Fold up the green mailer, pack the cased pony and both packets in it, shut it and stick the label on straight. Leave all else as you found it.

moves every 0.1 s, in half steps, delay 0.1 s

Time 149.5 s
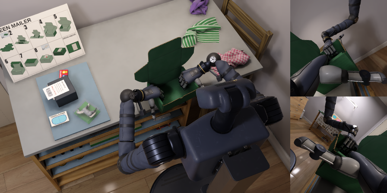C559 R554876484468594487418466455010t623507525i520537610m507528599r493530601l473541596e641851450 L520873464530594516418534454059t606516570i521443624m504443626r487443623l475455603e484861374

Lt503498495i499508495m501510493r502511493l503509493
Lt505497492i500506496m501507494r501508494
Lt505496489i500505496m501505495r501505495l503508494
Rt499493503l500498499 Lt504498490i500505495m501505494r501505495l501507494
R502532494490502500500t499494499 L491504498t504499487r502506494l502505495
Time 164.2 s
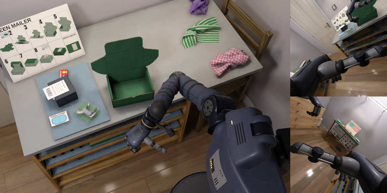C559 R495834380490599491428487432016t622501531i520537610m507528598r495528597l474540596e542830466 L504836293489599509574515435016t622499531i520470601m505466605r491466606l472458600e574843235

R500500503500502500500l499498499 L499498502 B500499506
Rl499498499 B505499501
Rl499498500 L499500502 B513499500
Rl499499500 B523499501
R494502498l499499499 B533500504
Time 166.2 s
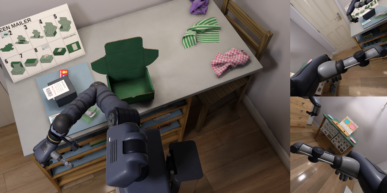C559 R401834363491599491428487432016t622501531i520537610m507528598r495528597l474540596e449830450 L412836277489599509575514436016t622499531i520470601m505466605r491466606l472458600e486843220

Rl499498500 L504498501500500500500 B517501501
Rl500498500
Rl500498499 B501501496
Rl499498499 B500501490
Rl499499499 B500500483
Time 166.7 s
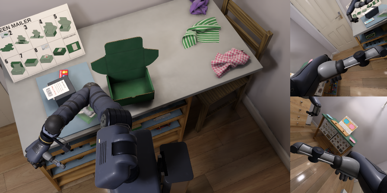C559 R396834363490599491428487432017t622501531i520537610m507528598r495528597l474539596e441830449 L406836276489599509575514435016t622499531i520470601m505466605r491466606l472458600e477843219

Rl499499500 B501500477
R499500502l499499500 L499500502 B501500471
Rl499499499 B502500465
Rl499498499 B502500459
B502500454
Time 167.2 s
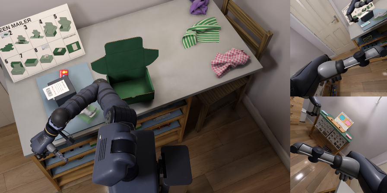C559 R399834374490599492421487440017t622501531i520537610m507528598r495528597l474540596e451830454 L400836286490599510568514428016t622499531i520470601m505466605r491466606l472458600e466843222

L499500502 B502500449
R502500501l499499499 B502500444
Rl499499499 B503500439
Rl499499499 B503500435
Rl499498500 B503500431
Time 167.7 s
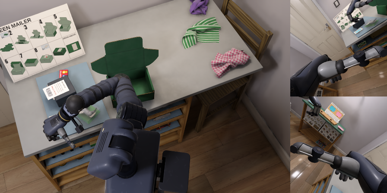C559 R407834394488599494411487457016t622501531i520537610m507528598r495528597l474540596e474830462 L391836308493599512552514416016t622499531i520470601m505466605r491466606l472458600e443843231

Rl499498500 B503500427
Rl499498500 L502500501 B504500423
R502500501l499498499 B504500421
B504500418
Rl499499499 B504500416
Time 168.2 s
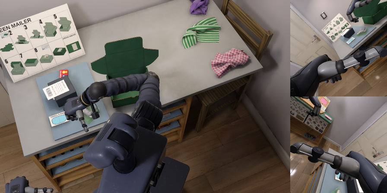C559 R426834418487599498402487483016t622501531i520537610m507528598r495528597l474540596e508830465 L386836341496599514526514405016t622499531i520470601m505466605r491466606l472458600e415843251

Rl499499499 B504500414
Rl499499500 B504500414
Rl499499500 B504500413
Rl499498500 B504500413
Rl499498499 B504500413
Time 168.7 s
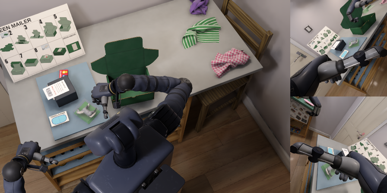C559 R454834438487599502402487515017t622501531i520537610m507528598r495528597l474540596e546830457 L391836377501599514495514401016t622499531i520470601m505466605r491466606l472458600e391843283

Rl499498499 B504500414
B504500416
B504500418
Rl500499499 B504500420
Rl500499499 B504500423
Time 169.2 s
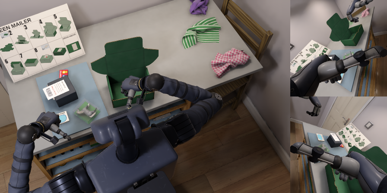C559 R486834448488599506411487545016t622501531i520537610m507528598r495528597l474540596e580830437 L407836410505599513465514408016t622499531i520470601m505466605r491466606l472458600e378843320

Rl499499499 B504500426
Rl499499500 B503500430
Rl499499500 B503500434
Rl499498500 B503500439
Rl499498499 B503500444
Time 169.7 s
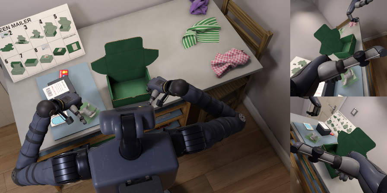C559 R514834449490599509426487566016t622501531i520537610m507528598r495528597l474541596e602830413 L428836432508599511442514420016t622499531i520470601m505466605r491466606l472458600e377843354

Rl499498499 B503501449
Rl499498499 B502501454
R497500500l499499500 L498500499 B502501459
Rl499499500 B502501466
Rl499499500 B502501472
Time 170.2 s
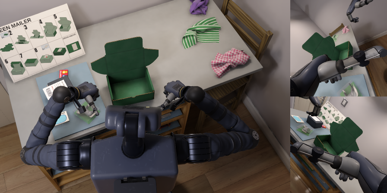C559 R532834445491599510439487578016t622501531i520537610m507528598r495528597l474540596e613830393 L445836443510599510429514431016t622499531i520470601m505466605r491466606l472458600e381843377

Rl499498499 B501501478
Rl499498499 B501501484
Rl499498499 L498500499 B501501491
Rl499499499
Rl499499499
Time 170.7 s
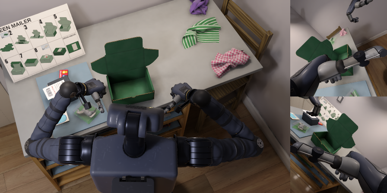C559 R539834443492599511444487582017t622501531i520537610m507528598r495528597l474540596e617830385 L451836446511599509424514436016t622499531i520470601m505466605r491466606l472458600e384843386

Rl499499500
Rl500498500
Rl500498500
Rl499498499
Rl499499499
Rl499499499
Rl499499500
Rl499499500
Rl499498499 Lt500501501i500498501 B500500500
Rl499498499 Lt494511519i500483513m500492506r499498501
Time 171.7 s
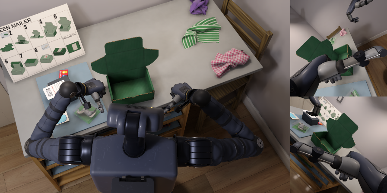C559 R538834443492599511444487582017t622501531i520537610m507528598r495528597l474540596e617830385 L451836447511599509424514436016t622499531i520470601m505466605r491466606l472458600e384843386

Rl499498499 Lt478523542i501450521m499468515r496482510l498492504
Rl499499499 Lt456530556i501418510m497435514r493449515l495466510
Rl499499500 Lt433526552i501426496m498420499r495422504l494438500
Rl499499500 Lt419515534i500452486m501442491r500429491l500435485
Rl499498500 Lt438505515i500480489m501470489r502455485l500453476
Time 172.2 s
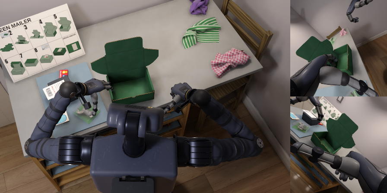C559 R538834443492599511444487582016t622501531i520537610m507528598r495528597l474540596e617830385 L451836447511599509424514436096t565534598i521384616m503391619r484402619l466410607e384843386

Rl499498499 Lt465500503i500491494m501489494r503480490l503478482
Rl499498499 Lt487499500m501493496r501491494l502491491
Lt497500500l502496495
Rl499499499 L494504501499498502500t499491509i500507506m500506506r500508506l502504505
Rl500499499 L480512499497492503500t499488509i500512510m500512510r500512510l502509510
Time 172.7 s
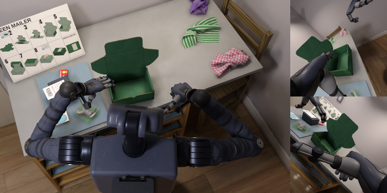C559 R538834443492599511444487582016t622501531i520537610m507528598r495528597l474540596e617830385 L451836447511599509425514436096t516536607i521371608m504371609r487369604l469375584e384843386

Rl500499500 L463522495496486505500t499488508i500513510m500512510r500512510l502510510
Rl499499500 L447528495493482505500t499488505i500510507m500509506r500509506l501507506
Rl499499500 L440532497492480506500t502492504i500502502m500503502r500508505l500507505
Rl499499499 L440532497492480506500t502496502i500505503m500505503r500505503
Rl499498499 L446530497495482506500
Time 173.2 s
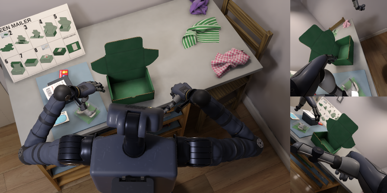C559 R538834443492599511444487582016t622501531i520537610m507528598r495528597l474540596e617830385 L439843446505600505434507425096t516519620i521384619m504385620r487386617l472389597e379841377

Rl499498499 L457524499496484505500t501500500i500504502l501501501e495500468
Rl499498500 L470516499496490505500t499500500m500501500e500502482
Rl499499500 Lt498499500e499500494
Rl499499499 L497502500
Rl499498499 Lt499500500
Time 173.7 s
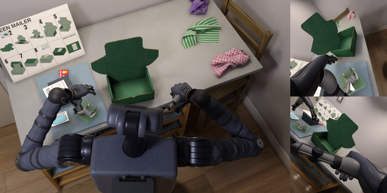C559 R538834443492599511444487582016t622501531i520537610m507528598r495528597l474540596e617830385 L430847445502600502441503419096t516518620i521389621m504388622r487387618l472391598e377841369

hold
Rl499498500 L498508499
Rl499499499 L498530499
Rl499499499 L500552500
Rl499499499 L503570500
Rl499498500 L501576498
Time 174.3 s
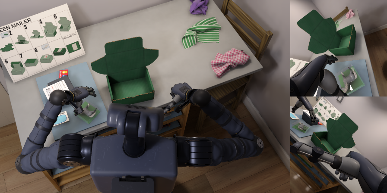C559 R538834443492599511444487582017t622501531i520537610m507528598r495528597l474540596e617830385 L430853445501600502441502419096t515518620i521389621m504388622r487387618l472391599e378843366

Rl499498500 L501568498
Rl500498500 L500554500
Rl500498499 L500546503
Rl499499499 L500536503
Rl499499499 L500518500
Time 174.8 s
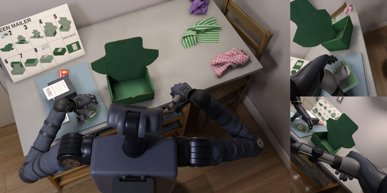C559 R538834443492599511444487582017t622501531i520537610m507528598r495528597l474539596e617830385 L430870445501600502441503419096t515518620i521389621m504388622r487387618l472391599e382847358

Rl499499500
Rl499499500
Rl499498499
Rl499498499
Lt500497502i500503502m500502502r500502501l500503502
Lt500494503i500505503m500504503r500505503l500505504
Rl499499500 Lt500494503i500506503m500505503
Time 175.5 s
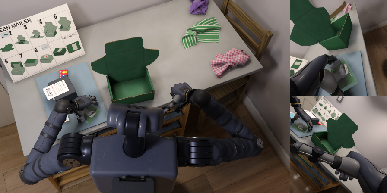C559 R538834443492599511444487582017t622501531i520537610m507528598r495528597l474540596e617830385 L430873445501600502441503419096t515518620i521389622m504388622r487388619l472391599e383847357

Rl499499500 Lt500493502i500507502m500506501r500505502l500504503
Rl499499499 Lt500499500i500501500m500506500r500505501l500504502
Rl499498499 Lm500505500r500505500l500503502
Rl499498499 Li500498500m500506501r500505500
Lm500506501r500505500l500499500
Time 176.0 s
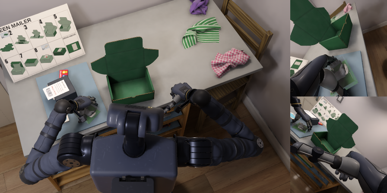C559 R538834443492599511444487582016t622501531i520537610m507528598r495528597l474540596e617830385 L430872445501600502441503419096t515515622i521394624m504397625r487395622l472398604e383847357

Rl499499499 Lm500505500r500506500l500503501
Rl499499500 Lt500491503i500503501m500499500r500502500
Rl499499500 Lt500483505i500507502m500501500r500501500l500501501
Rl499498500 Lt499474506i500510503m500503500
Rl499498499 Lt499473506i500510503m500506500r500503501
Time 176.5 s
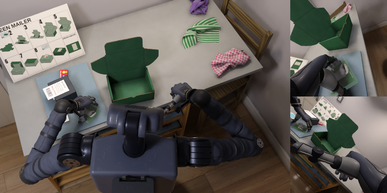C559 R538834443492599511444487582016t622501531i520537610m507528598r495528597l474540596e617830385 L430872446501600502441503419096t516515622i521393624m504400626r487401621l472400605e383847357

Rl499498499 Lt499476505m500507500r500505501l500501500
L500488500i500512503l500499500
Rl499499499 L500470500t498480504i500513504m500508501l500497498e498500509
Rl499499499 L499452502r501505501
Rl499499499 L499440502m500508500r501506501l500497498
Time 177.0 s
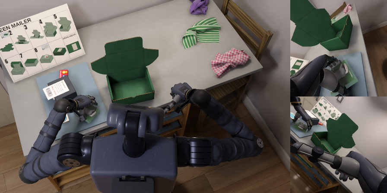C559 R538834443492599511444487582016t622501531i520537610m507528598r495528597l474540596e617830385 L430869445501600502441503419094t516506625i521394624m504400625r487400621l472398603e382847358

Rl499498500 L500426503
Rl499498500 L505416504500502500500l500498499
Rl500498500 L530430520500512500500
Rl500498499 L561454539500522500500
Rl499499499 L582476554500530500500e540508613
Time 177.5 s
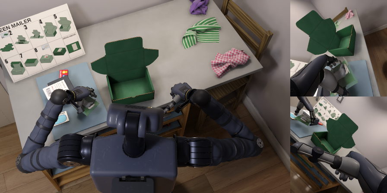C559 R538834443492599511444487582016t622501531i520537610m507528598r495528597l474540596e617830385 L433851447501600503438503421095t515508624i521394624m504401626r488401622l472394601e378842370

Rl499499499 L591488559500534500500e558512609
Rl499499500 L594494559498534499500
Rl499499500 L595496557501534498500t498483503m501507500
Rl499498499 L594498556501534498500
Rl499498499 L594498559501534498500
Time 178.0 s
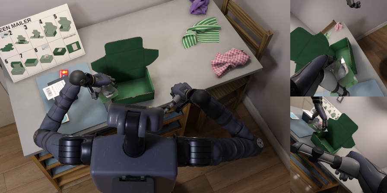C559 R538834443492599511444487582016t622501531i520537610m507528598r495528597l474540596e617830385 L457847462502600501418502443095t515508624i521394624m504401626r488401622l472394601e393843399

Rl499498499 L594500559501534498500
L592506555501534498500
Rl499499500 L573530544501526498500
Rl499499500 L547560534501516498500t500484503i499511503l500501500
Rl499499499 L520580519501508498500
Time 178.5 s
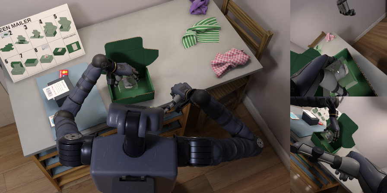C559 R539834443492599511444487582016t622501531i520537610m507528598r495528597l474540596e617830385 L479848476502600500405502469096t514508624i521394624m504401626r488401622l472394601e412839418

Rl499498499 L502586510
Rl499498499 L495574503l500499499
L496558502
Rl499499500 L499544502
Rl499499500 L499538502
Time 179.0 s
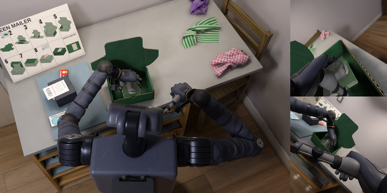C559 R538834443492599511444487582016t622501531i520537610m507528598r495528597l474540596e617830385 L483869480503600500404503474095t515508624i521395624m504401626r488401622l472394601e415844414

Rl499499499 L498524499
Rl499498499
Rl499498499 L498506499
Rl499498500
Rl499499500 L500500500500500500500
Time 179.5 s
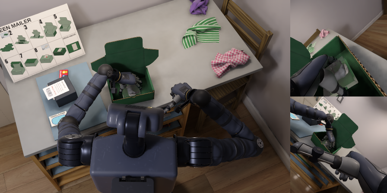C559 R538834443492599511444487582016t622501531i520537610m507528598r495528597l474540596e617830385 L483874480503600501404504474095t515508624i521395624m504401625r488401622l472394600e415846413

Rl499499499
Rl499499499
Rl499498499
Rl499498500 Lt500485503i500509503m500506501r500505501
Rl499498500 Lt500493501i500504501m500503500r500502500
Rl499499499 Lt500501500i500501500m500499500r500499500
Rl499499499 Lt500501500i500501500m500498500r500498500l500498499
Rl499499499 Lt500501500i500496498m500496500r500496500l500497498
Rl499498500 Lt500499501m500495500r500495500l500496497
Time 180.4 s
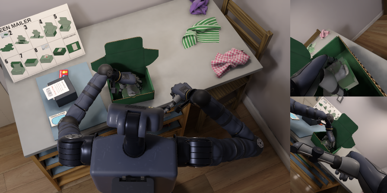C559 R539834443492599511444487582016t622501531i520537610m507528598r495528597l474540596e617830385 L483873480504600501404504474096t514513623i521393624m504402626r488402622l472394600e415846413

Rl500498500 Lt501504497i500491493m500488496r500488496l500492494
Rl500498499 Lt501507496i500489492m500489496r500489496l500495496
Rl499499499 Lt500506496l500499500
Rl499499499 Lt500502499i500499500r500497499l500503503
Rl499499500 Li500505504
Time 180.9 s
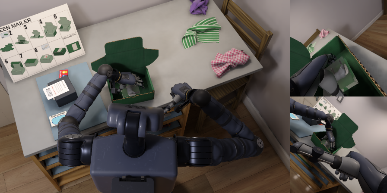C559 R538834443492599511444487582016t622501531i520537610m507528598r495528597l474540596e617830385 L483874480503600501404503474096t515520619i521381616m504388622r487388618l472386595e415846412

Rl499499500
Rl499498500 Li500504502
Rl499498499
Rl499498499
L500486500
Rl499499499 L500464500499500502500
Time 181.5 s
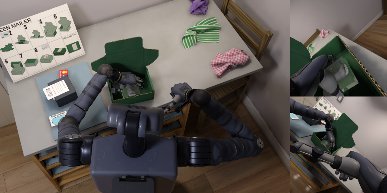C559 R538834443492599511444487582016t622501531i520537610m507528598r495528597l474540596e617830385 L483874480503600501404503474096t515519619i521388620m504387622r487387618l472389598e415846413

Rl499499499 L500444500
Rl499499500 L501430498
Rl499498500 L498418496
Rl499498500 L495404491
Rl499498499 L471420479
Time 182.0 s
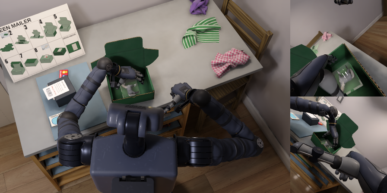C559 R538834443492599511444487582016t622501531i520537610m507528598r495528597l474540596e617830385 L483858479503600501404503474096t515519619i521388620m504387622r487387618l472389598e414841417

Rl499498499 L435456465500498500500
L407486455500496500500
L396498451500494500500
Rl499499499 L397500449
Rl499499499 L398502450497496500500
